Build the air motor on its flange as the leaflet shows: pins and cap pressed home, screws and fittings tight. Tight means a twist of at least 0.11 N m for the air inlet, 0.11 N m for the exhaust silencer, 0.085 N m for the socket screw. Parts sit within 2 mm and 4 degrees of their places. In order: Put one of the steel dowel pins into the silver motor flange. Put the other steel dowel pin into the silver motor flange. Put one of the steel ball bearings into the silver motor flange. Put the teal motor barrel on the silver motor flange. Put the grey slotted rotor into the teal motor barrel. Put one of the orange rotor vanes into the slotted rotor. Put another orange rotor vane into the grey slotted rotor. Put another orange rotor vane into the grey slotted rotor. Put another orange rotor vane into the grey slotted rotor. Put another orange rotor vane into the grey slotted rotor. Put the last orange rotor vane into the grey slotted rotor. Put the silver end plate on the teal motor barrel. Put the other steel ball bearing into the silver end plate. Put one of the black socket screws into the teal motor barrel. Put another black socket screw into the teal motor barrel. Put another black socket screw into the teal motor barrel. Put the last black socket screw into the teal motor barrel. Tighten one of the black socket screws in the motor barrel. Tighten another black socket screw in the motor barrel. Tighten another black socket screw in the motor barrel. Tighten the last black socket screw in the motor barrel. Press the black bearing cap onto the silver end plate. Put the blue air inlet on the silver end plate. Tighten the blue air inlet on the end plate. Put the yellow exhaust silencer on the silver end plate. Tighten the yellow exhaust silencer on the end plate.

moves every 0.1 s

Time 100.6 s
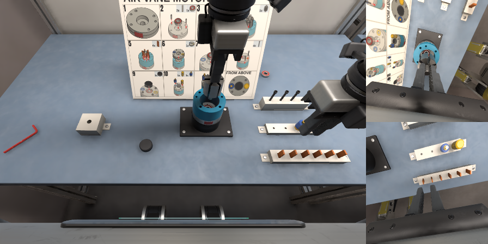C558 R569580295501600500600499501017e628525255 L517565321500600500501500400011e446509307 E500557

L500504500
L500504499e501499499
L500505499
L500504499
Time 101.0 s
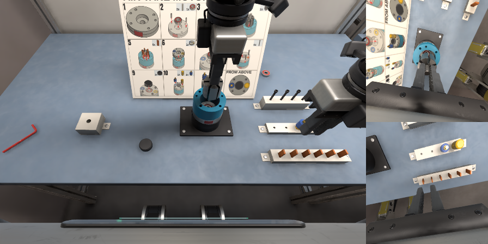C558 R569579295501600500600499501017e628525255 L517567321500600500501500400011e446509307 E500557

L500503499
L500504500
L500504500
L500504500
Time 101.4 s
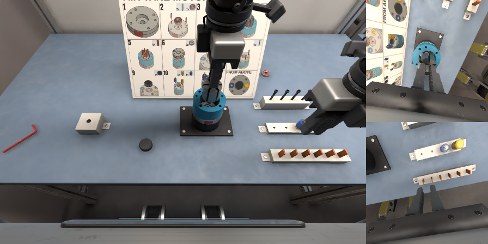C558 R569579296501600500600499501017e628525255 L517569321500600500501500400011e446509307 E500557

L500505499
L499505499
L499504500
L499504500
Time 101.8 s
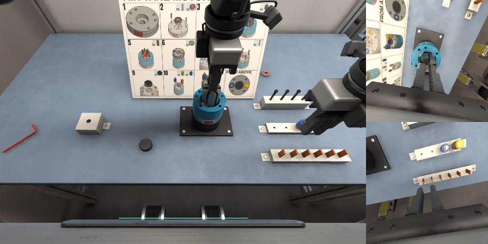C558 R569579295501600500600499501017e628525255 L517572321500600500501500400011e446511308 E500557

L500504500
L500504500
L500504500
L500504500
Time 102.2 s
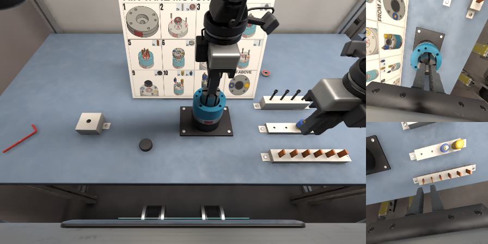C558 R569579295501600500600499501017e628525255 L517574321500600500501500400011e446512308 E500557

L500503500
hold
hold
hold
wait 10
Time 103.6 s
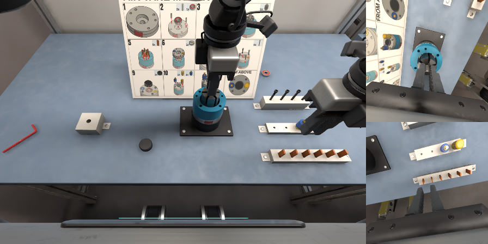C558 R569579295501600500600499501017e628525255 L517575321500600500501500400011e446513308 E500557

L501498501
L502498502
hold
hold
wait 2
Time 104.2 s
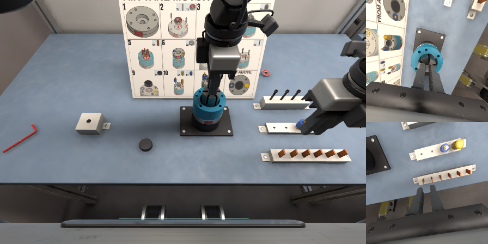C558 R569579295501600500600499501017e628525255 L517575322500600500501500400011e447513308 E500557

hold
L500499500
L500500501
L500502501
L500502501
L500501501
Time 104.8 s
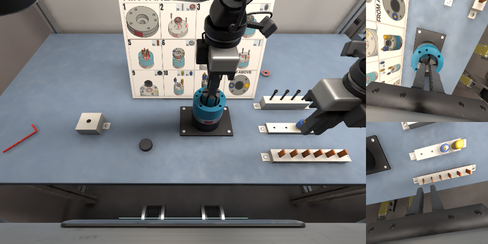C558 R569579295501600500600499501017e628525255 L517576322500600499501499400011e447513308 E500557

L500502501
hold
L500501501
L501500501
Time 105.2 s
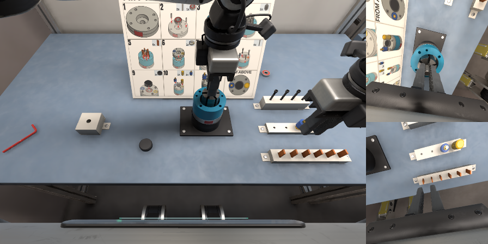C558 R569579295501600500600499501017e628525255 L517577322500600499501499400011e447514308 E500557

L501501500
L501501500
L501501500
L501501500
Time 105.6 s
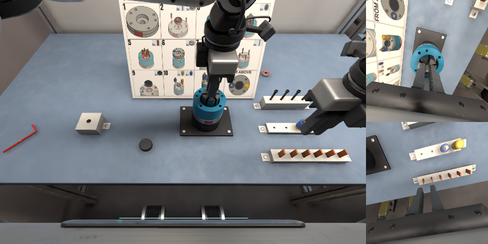C558 R569579295501600500600499501017e628525255 L517578322500600499501499400011e447514308 E500557

L501501500
L501501500
L501501500
L501501500
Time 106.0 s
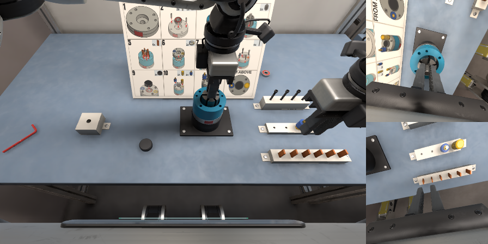C558 R569579295501600500600499501017e628525255 L517579322499600499501499400011e447514308 E500557

L500501500
L500501500
L500501501
L500501501
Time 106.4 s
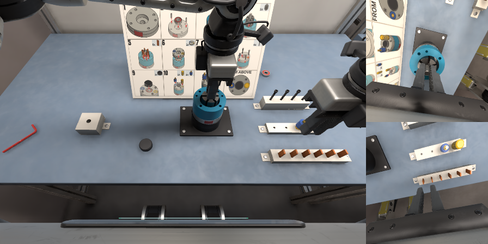C558 R569579295501600500600499501017e628525255 L517580322500600499501499400011e447515309 E500557

L500501501
L500501501
L500501501
L500501501
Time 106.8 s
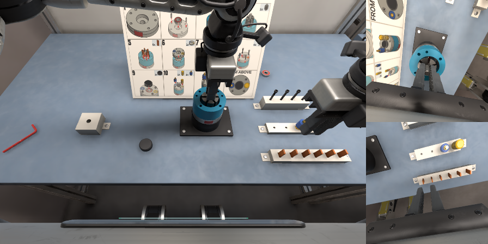C558 R569579295501600500600499501017e628525255 L517581322500600499501499400011e447516309 E500557

L500501501
hold
L500501500
L501502500
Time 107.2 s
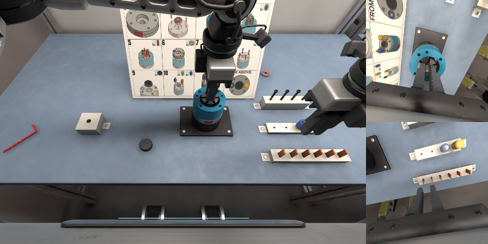C558 R569579296501600500600499501017e628525255 L517581322500600499501499400011e447516309 E500557

hold
L501501500
L500502501
hold
L500499500500500500500
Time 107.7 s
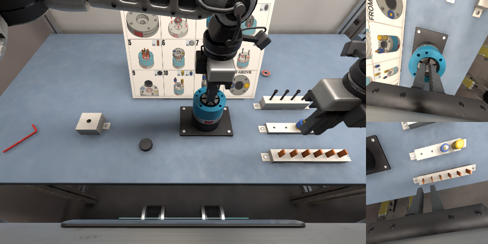C557 R569579296501600500600499501017e628525255 L517582322500600500501500400011e447516309 E500557

hold
hold
hold
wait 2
L500499500500500500515
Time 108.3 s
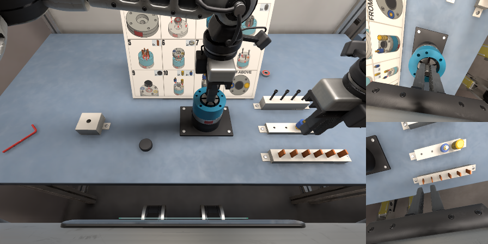C558 R569579295501600500600499501017e628525255 L517582322500600500501500400011e447516309 E500557

R499502499 L500500500500500500513
R499504499500500500503
R497508498 L500497500
R496513496500500500495 L500492500
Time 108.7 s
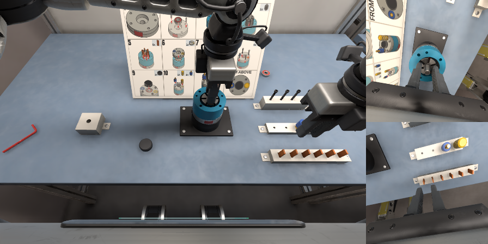C558 R568582295501600500600499501019e628525255 L517581322500600500501500400024e447516309 E500557

R496517494 L500483500
R496519494 L499475500500500500503
R495521493 L493471498500501500500
R495523494 L485471495500503500507
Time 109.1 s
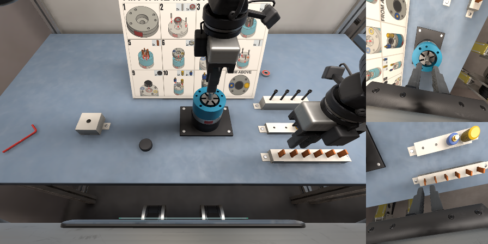C558 R566591292501600500600499501015e628527256 L515570321500600500499500400024e445511308 E500557

R496523495 L472481491501505500500
R498522497 L462492488500506500510
R499519498 L457497487500506500500
R500515499 L457498487500506500503
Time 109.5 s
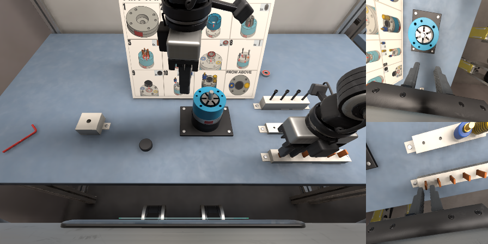C558 R565600291501600500600499501015e627530258 L499566316500600501491501400037e430508305 E500557

R500509500 L457498487499507500500
R500505501 L456498487499507500504
R500502501 L456499488499507501500e459500481
Re500498501 L458500488500507501503
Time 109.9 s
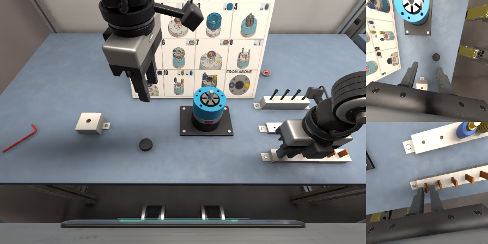C558 R565602291501600500600499501015e627530258 L480565310500600500480500402044e411508298 E500557

L458500487500507500500
L458501486499506500503
L458502487499506501500
L459500489500506501500
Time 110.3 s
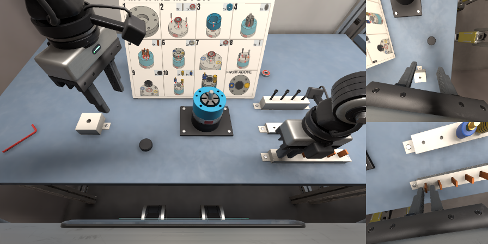C558 R565602291501600500600499501015e627530259 L461565304500600500470501404047e394511286 E500557

L466499490500506500500
L474499492500504501503
L482500495499503501500
L489500497
